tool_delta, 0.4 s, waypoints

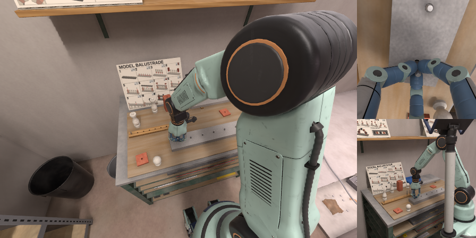R -3 580 350, 0 100 0, -7 0 -100, 3, tips 0 -7 146, 9 5 146, -9 5 146. Base. Head -14 50. Camera 646, 0 77 64, 100 0 0

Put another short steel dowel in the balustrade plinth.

R500500508500500500497t500507496i489495494m511495494 B500500500 E500500
